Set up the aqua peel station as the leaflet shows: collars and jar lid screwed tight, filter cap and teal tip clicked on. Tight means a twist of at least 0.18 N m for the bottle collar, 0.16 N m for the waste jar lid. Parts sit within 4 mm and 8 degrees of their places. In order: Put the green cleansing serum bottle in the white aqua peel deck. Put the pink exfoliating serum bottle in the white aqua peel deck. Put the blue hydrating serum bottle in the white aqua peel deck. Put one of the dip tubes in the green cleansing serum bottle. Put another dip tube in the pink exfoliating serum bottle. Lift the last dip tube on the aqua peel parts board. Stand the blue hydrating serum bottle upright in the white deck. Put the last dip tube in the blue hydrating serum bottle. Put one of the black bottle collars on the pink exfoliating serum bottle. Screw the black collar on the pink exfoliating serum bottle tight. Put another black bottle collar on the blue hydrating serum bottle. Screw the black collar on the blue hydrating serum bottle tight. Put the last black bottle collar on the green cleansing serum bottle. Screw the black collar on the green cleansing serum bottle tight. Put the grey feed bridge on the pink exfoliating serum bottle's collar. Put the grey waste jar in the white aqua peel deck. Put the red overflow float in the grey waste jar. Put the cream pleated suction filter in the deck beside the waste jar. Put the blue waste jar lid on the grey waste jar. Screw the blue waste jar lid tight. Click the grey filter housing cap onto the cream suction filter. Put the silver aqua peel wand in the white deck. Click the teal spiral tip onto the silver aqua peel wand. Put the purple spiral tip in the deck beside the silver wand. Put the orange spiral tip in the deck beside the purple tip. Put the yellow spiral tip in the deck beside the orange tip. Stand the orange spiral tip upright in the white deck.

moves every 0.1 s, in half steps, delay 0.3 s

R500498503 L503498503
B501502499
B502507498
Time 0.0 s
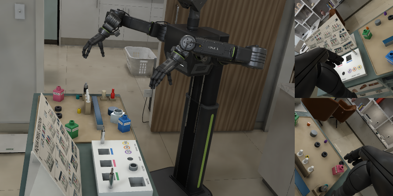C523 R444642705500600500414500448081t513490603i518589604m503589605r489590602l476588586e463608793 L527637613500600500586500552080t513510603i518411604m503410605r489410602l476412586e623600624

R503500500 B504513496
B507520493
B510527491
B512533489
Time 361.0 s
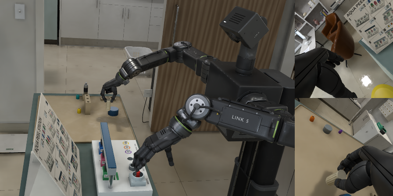C523 R471678644500600500401500513015t512524604i520551605m505552605r492536547l481535543e552620688 L518637460500600500598500522080t513510603i518411604m503410605r489410602l476412586e612597440

R544488375499482499500
R547490375499482499500
R547494375499480499500e423496448
R545496373497480500500e421494436
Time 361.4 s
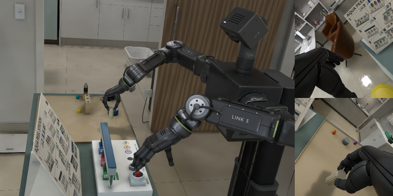C523 R477677621500600500400500502015t512524604i520551605m505552605r492536547l481535543e541619683 L518637460500600500598500522080t513510603i518411604m503410605r489410602l476412586e612597440

R545496371497482500500e414492422
R548496368499482499500e411474408
R548494370499482499500e415456398
R548492376499482499500e424436385
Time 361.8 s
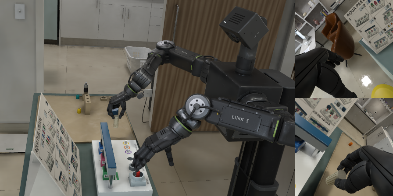C523 R485676599501600499400501490015t512524604i520551605m505552605r492536547l481535543e528619672 L518637460500600500598500522080t513510603i518411604m503410605r489410602l476412586e612597440

R551492379500482500500e433426371
R552496377500482500500e444426357
R554500376500482500500e456434349
R552506377499482499500e469452356
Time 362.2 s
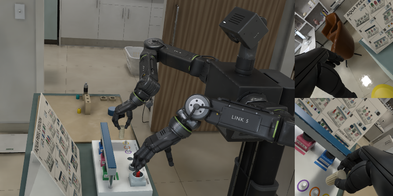C523 R493675576501600499402501480015t512524604i520551605m505552605r492536547l481535543e513609652 L518637460500600500598500522080t513510603i518411604m503410605r489410602l476412586e612597440

R550510389499482499500e480478371
R544514405497484500500e488500392
R530520435497488500500e491516430
R517522464
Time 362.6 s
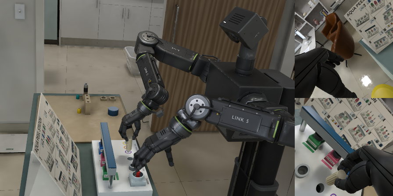C523 R502676554502600499405501469015t512524604i520551605m505552605r492536547l481535543e507600626 L518637460500600500598500522080t513510603i518411604m503410605r489410602l476412586e612597440

R506518487
Rt500507498i499496499m501497499
hold
Rr500500501
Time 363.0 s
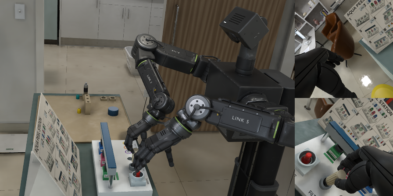C523 R506679542502600499407501463015t512524604i520551605m505552605r492536547l481535543e505602617 L518637460500600500598500522080t513510603i518411604m503410605r489410602l476412586e612597440

hold
hold
hold
R502498504
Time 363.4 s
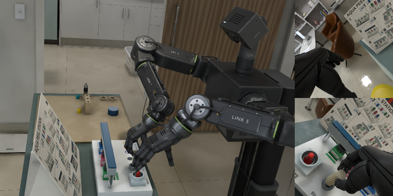C523 R507680542502600499407501463015t511524604i520551605m506552605r492536548l481535543e505603617 L518637460500600500598500522080t513510603i518411604m503410605r489410602l476412586e612597440

R502500507
hold
hold
Rt502508498i499497499
R501498501
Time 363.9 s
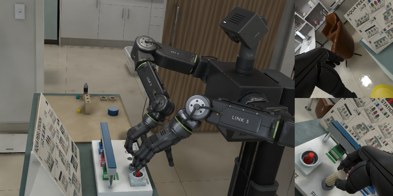C523 R506680543502600498407501463015t511524604i520551605m506552605r492536548l481535543e505603617 L518637460500600500598500522080t513510603i518411604m503410605r489410602l476412586e612597440

hold
hold
R500500503500500503500
R500502506
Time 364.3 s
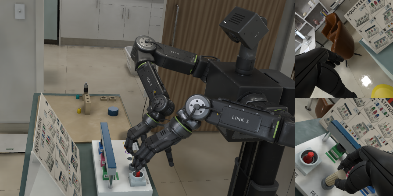C523 R506680543502600499407501463016t512524604i520552605m506552605r492536548l481535543e505603617 L518637460500600500598500522080t513510603i518411604m503410605r489410602l476412586e612597440

R499504507500500506500
R499504507
hold
hold
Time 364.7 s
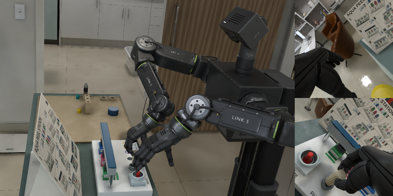C523 R506680543500600499407500463016t512524604i520552605m506552605r492536548l481535543e505603617 L518637460500600500598500522080t513510603i518411604m503410605r489410602l476412586e612597440

hold
R500500503
R500502503
R499502504499500501500
R500502506
R500504506
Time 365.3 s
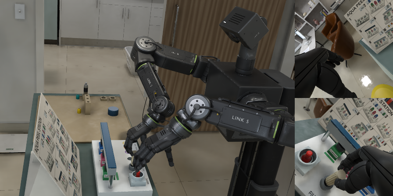C523 R506681543499600499407498463016t512524604i520552605m506552605r492536548l481535543e505604617 L518637460500600500598500522080t513510603i518411604m503410605r489410602l476412586e612597440

R502508504
R502510504
R500510503
R500510503
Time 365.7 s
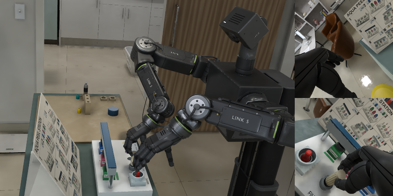C523 R506682544498600498407498463016t512524604i520552605m506552605r492536548l481535543e505604617 L518637460500600500598500522080t513510603i518411604m503410605r489410602l476412586e612597440

R500510503
R501508501
hold
hold
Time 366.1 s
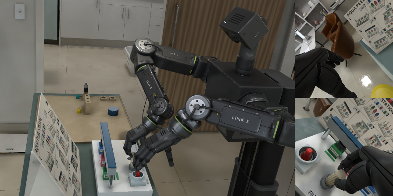C523 R505684544498600498407498463016t512524604i520552605m506552606r492536548l481535543e505606617 L518637460500600500598500522080t513510603i518411604m503410605r489410602l476412586e612597440

hold
R503508503
R503518503
R503532503e498522487
